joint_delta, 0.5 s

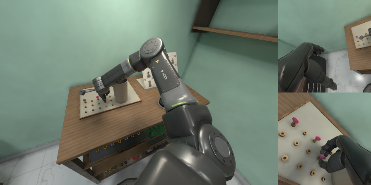R joints -60 145 38 94 65 -51 93, 588 -288 43, -4 -7 -100, 92 -39 -1, 16, tips 15 31 124, 24 62 125, 7 62 125, -10 40 66, -22 39 60. L joints 140 20 -67 88 97 -116 71, 367 50 510, 0 1 -100, -100 0 0, 96, tips 15 12 123, 21 -106 124, 4 -106 125, -13 -107 122, -28 -104 102. Torso joints 251. Head -49 37. Camera 97 -67 530, 48 -60 -64, -75 -66 6

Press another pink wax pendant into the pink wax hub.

R499501500498500501499485t500507500i500491500m500491500r500500500l500499500
